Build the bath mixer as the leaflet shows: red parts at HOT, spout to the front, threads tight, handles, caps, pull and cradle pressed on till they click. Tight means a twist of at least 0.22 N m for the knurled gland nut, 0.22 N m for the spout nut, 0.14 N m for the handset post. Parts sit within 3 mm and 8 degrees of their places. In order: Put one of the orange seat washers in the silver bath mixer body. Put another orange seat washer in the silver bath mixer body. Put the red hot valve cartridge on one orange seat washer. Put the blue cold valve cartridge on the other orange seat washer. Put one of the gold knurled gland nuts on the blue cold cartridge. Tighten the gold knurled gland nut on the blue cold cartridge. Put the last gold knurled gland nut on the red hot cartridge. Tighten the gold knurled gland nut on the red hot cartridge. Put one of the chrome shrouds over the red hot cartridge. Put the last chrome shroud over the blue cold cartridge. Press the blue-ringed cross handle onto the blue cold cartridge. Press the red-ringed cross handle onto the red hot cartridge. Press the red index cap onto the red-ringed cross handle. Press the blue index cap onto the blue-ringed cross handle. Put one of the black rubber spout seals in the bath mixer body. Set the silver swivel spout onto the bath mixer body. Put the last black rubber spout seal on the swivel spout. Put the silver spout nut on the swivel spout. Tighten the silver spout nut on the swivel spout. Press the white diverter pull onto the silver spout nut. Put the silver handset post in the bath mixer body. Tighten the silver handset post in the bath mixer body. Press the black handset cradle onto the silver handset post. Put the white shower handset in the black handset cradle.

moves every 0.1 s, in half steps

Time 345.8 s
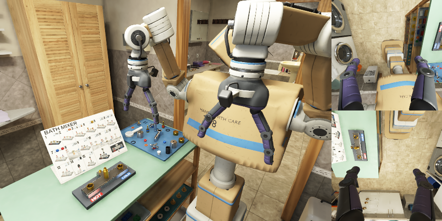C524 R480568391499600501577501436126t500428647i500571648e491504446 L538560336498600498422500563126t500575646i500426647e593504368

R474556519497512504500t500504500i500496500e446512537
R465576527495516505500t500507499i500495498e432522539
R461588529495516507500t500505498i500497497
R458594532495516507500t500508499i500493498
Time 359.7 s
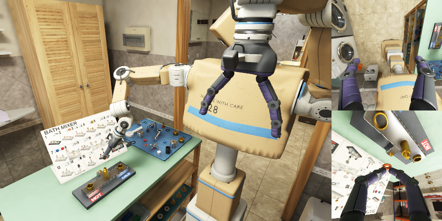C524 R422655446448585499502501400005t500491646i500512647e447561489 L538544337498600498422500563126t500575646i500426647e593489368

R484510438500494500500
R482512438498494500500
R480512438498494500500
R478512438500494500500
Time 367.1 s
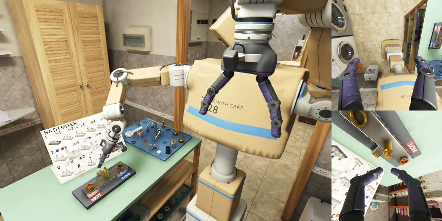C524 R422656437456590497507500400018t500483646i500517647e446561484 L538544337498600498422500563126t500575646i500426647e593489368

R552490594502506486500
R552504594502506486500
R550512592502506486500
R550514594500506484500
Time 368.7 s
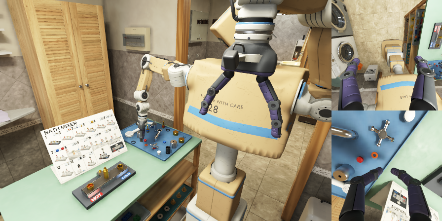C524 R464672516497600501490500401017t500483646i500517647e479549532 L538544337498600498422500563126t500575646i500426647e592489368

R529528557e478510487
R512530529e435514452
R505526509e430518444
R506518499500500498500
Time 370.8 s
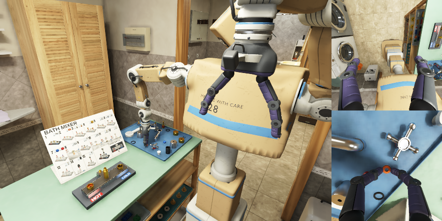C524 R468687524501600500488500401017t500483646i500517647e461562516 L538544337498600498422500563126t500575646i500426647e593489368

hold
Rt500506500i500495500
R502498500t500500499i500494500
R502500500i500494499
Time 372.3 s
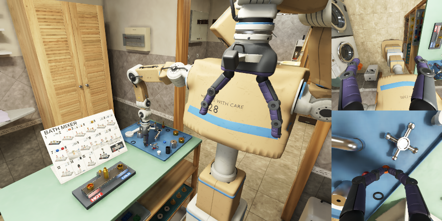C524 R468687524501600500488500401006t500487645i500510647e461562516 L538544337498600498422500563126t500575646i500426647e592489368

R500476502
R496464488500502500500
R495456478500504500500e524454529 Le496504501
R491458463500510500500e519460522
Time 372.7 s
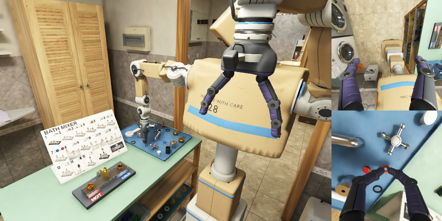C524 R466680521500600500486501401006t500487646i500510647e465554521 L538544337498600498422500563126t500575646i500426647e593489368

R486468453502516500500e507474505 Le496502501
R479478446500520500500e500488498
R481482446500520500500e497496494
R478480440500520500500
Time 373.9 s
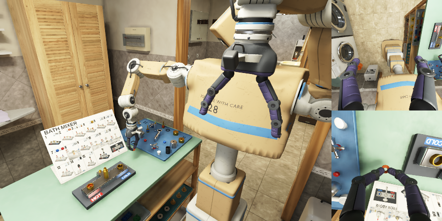C524 R452669483501600501446501416006t500487646i500510647e461554517 L538544337498600498422500563126t500575646i500426647e592489368

R478486438502520500500
R478488438500520500500
R478488440500520500500
R478488440500520500500
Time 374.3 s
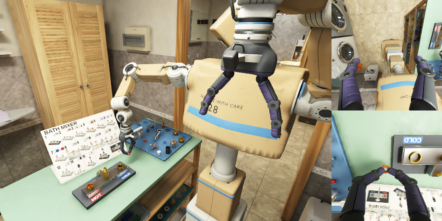C524 R446666470501600501434501425006t500487646i500510647e456559510 L538544337498600498422500563126t500575646i500426647e593489368

R478486438500520500500
R478486438500520500500
R478490440502520502500
R481494444502518502500e479516448
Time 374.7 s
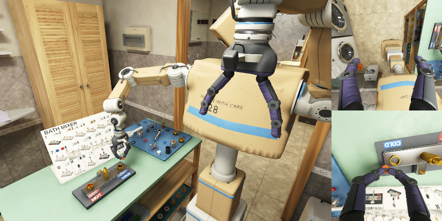C524 R441665457502600501423502436006t500487646i500510647e452563501 L538544337498600498422500563126t500575646i500426647e593489368

R484500452500516500500e482510452
R490512471500510500500e490512467
R499522490
R504520498
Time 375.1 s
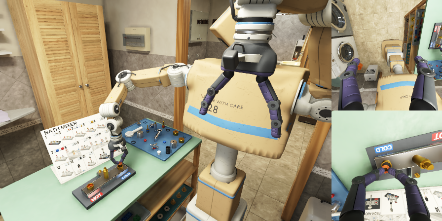C524 R439668452502600501420502441006t500487646i500510647e450566494 L538544337498600498422500563126t500575646i500426647e593489368

R504514499
R504506499
hold
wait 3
R502498500
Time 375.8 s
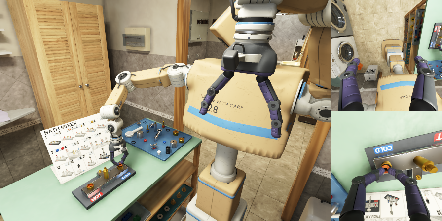C524 R439670452502600501420502440006t500487646i500510647e450567493 L538544337498600498422500563126t500575646i500426647e593489368

R498498500
R498500500
R500504500
R502506500
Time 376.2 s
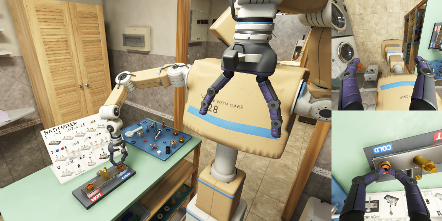C524 R438671452502600501420502440006t500487646i500510647e450568492 L538544337498600498422500563126t500575646i500426647e593489368

R504506499
R504506501
R504504501
R504496499
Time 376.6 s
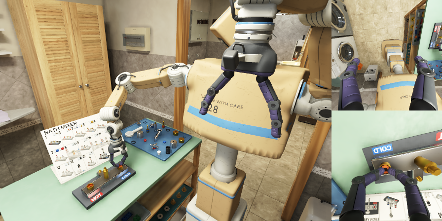C524 R438672452502600501420502440006t500487646i500509646e450569492 L538544337498600498422500563126t500575646i500426647e593489368

R504496501
hold
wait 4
Rt500506498i500491496
R502496500t500501499i500499498
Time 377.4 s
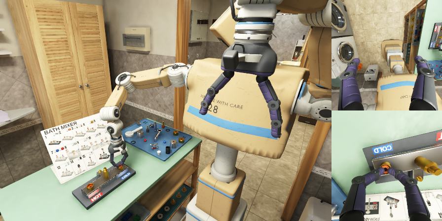C524 R438672452502600501420502440006t500486646i500509646e450568492 L538544337498600498422500563126t500575646i500426647e593489368

Rt500496500i500507500
Rt500495500i500509500
hold
hold
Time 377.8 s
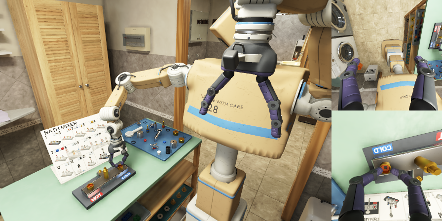C524 R438672452502600501420502440019t500482646i500517646e450568492 L538544337498600498422500563126t500575646i500426647e593489368

hold
hold
hold
R505478507
R510464519500502500500t500494500i500506500
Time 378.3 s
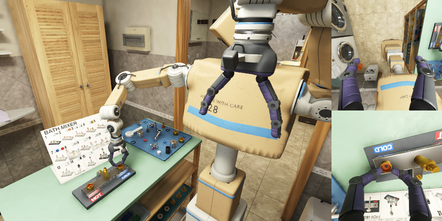C524 R439670453502600501420502441021t500481646i500518646e450568493 L538544336498600498422500563126t500575646i500426647e593489368

R524466545500510502500
R538478576502518504500t500494500i500506500
R545488597504522501500t500495500i500505500
R546492605504522501500t500497500
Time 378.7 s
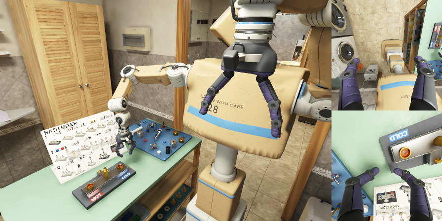C524 R446666470500600503412501452036t500473646i500525646e454561506 L538544337498600498422500563126t500575646i500426647e593489368

R548490605504522501500
R549486601504522501500
R550484605504522501500
R546484607502522502500
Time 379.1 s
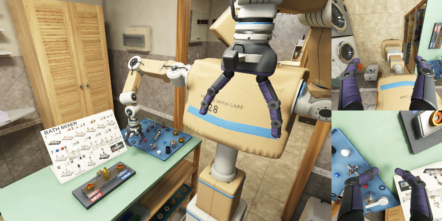C524 R456664492499600506406501467038t500473646i500527646e463551519 L538544337498600498422500563126t500575646i500426647e593489368

R546486605502522502500e548454544
R548488605504522501500e547458538
R548488605504522501500e544460531
R546488607504524501500e541462525
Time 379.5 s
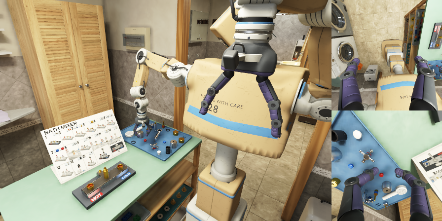C524 R465662515499600510401501483038t500473646i500527646e473541527 L538544337498600498422500563126t500575646i500426647e592489368

R545490603504524499500
R547490599504522499500
R545494599504520501500
R545498603504522501500
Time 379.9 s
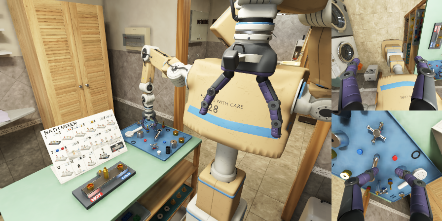C524 R474661537501599512400501500038t500473646i500527646e480535531 L538544337498600498422500563126t500575646i500426647e592489368

R545500601504522499500e524506515
R547500601504522499500e529512519
R540498592506518501500e548510526
R534496576504516501500e584516540
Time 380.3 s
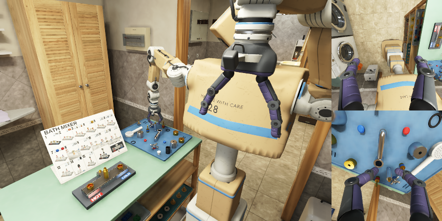C524 R483661557503599515401500514038t500473646i500527646e487536535 L538544337498600498422500563126t500575646i500426647e592489368

R535498568504516499500e596526540
R541502581504518499500e591540533
R542506593504520499500e575550523
R543510601506522497500e563564516
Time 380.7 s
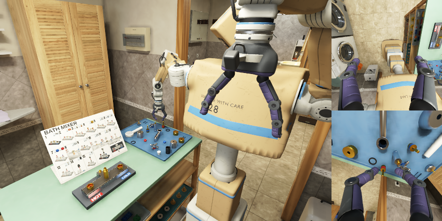C524 R491663576505598517404500528038t500473646i500527646e507543542 L538544337498600498422500563126t500575646i500426647e592489368

R543514599506522497500e544574511
R531522569504516499500e523570503
R519530536e510566501
R506526513504502499500e502548498
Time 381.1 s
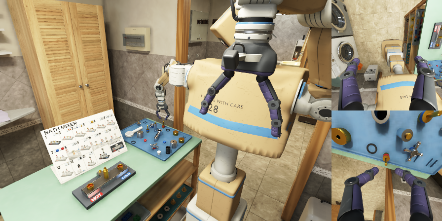C524 R497669589507598518407500537038t500473646i500527646e514558544 L538544337498600498422500563126t500575646i500426647e592489368

R502518504e498534498
hold
hold
R502498500500500500500
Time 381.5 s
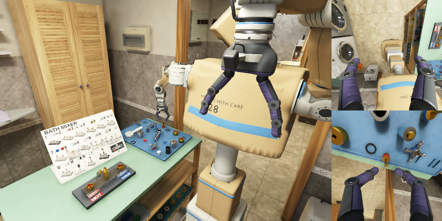C524 R497671589508598519407500537038t500473646i500527646e515562543 L538544337498600498422500563126t500575646i500426647e592489368

hold
hold
R500496498
hold
R502504498
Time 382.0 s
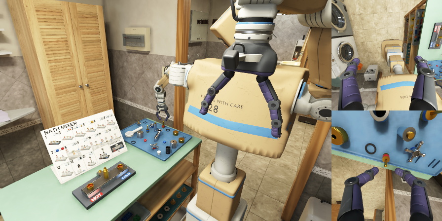C524 R497671589508598518407500537038t500473646i500527646e514562543 L538544337498600498422500563126t500575646i500426647e592489368

R504518498
R502534498
R502546498
R501550496t500501500i500498500
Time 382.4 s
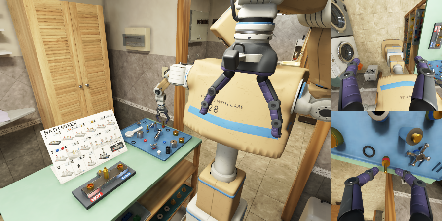C524 R497678589508598518407500537038t500473646i500527646e514570541 L538544337498600498422500563126t500575646i500426647e592489368

R501542496t500506499i500491498
R504526498t500501500i500498500
R504510498t500507498i500489497
R502500498t500501500i500499500
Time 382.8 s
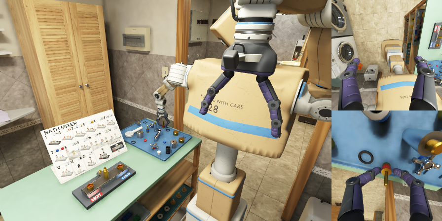C524 R497685588508598518407501537028t500476645i500521645e512579539 L538544337498600498422500563126t500575646i500426647e592489368

Rt500507498i500490497
Rt500506501i500495502
R502498500t500509501i500497502
Rt500501500i500497500
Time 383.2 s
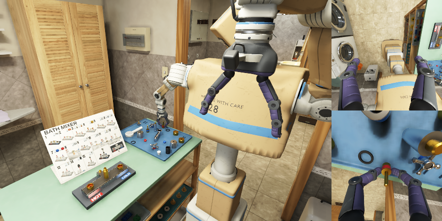C524 R497685589508598518407501537020t500481646i500518647e512579539 L538544337498600498422500563126t500575646i500426647e592489368

R502498498t500506496i500486493
Rt500511494i500478489
Rt500513494i500480490
Rt500516494i500480491
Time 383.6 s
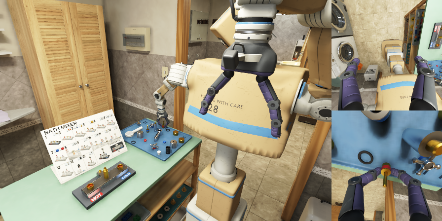C524 R497685589508598518407500537018t500481645i500515645e512579538 L538544337498600498422500563126t500575646i500426647e592489368

Ri500480492
hold
R502488498
R499472496
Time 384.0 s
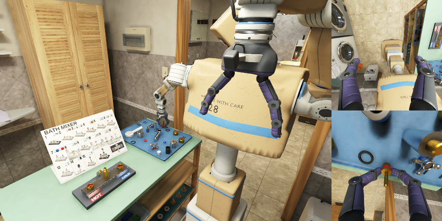C524 R497684588508598518407500537018t500482645i500516645e512578539 L538544337498600498422500563126t500575646i500426647e592489368

R496452488500498500500e530462514
R489432473500490500500e539438519
R478418456500482500500e533412520
R470420437500478500500e512404517
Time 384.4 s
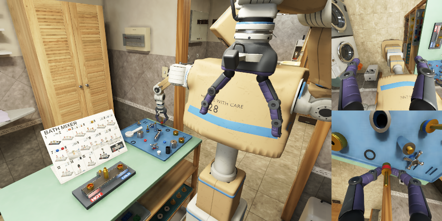C524 R494672584507598520405500531018t500482645i500516645e520565543 L538544337498600498422500563126t500575646i500426647e592489368

R464434422498474500500e501412508
R459456415498470500500e478430503 Le498498498
R456470409498468500500e456440500
R457478401498466500500e441446495
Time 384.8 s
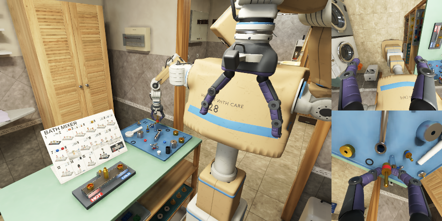C524 R485661566502598521401500510017t500482645i500516645e516548544 L538544337498600498422500563126t500575646i500426647e592489368

R459480398498466500500e438458492
R456484395498466500500
R455486397498466500500
R453488399498466500500
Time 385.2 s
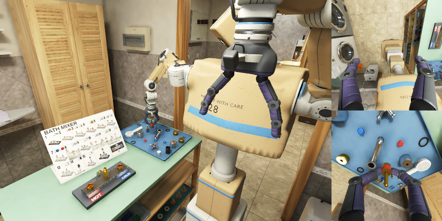C524 R475658544497598521401500485017t500482645i500516645e504542542 L538544337498600498422500563126t500575646i500426647e592489368

R453488401498466500500
R451490399500466500500t500514495i500478490
R451492399500466500500e424524475
R453492399500466500500
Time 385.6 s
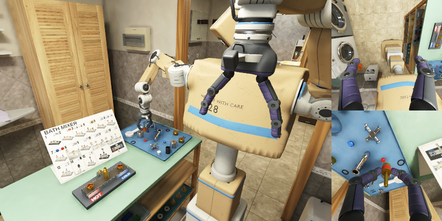C524 R464657523493598519408501461017t500482645i500516645e489545538 L538544337498600498422500563126t500575646i500426647e592489368

R455488399498466500500
R457488403500466500500
R455488403500466500500
R453488401500464500500
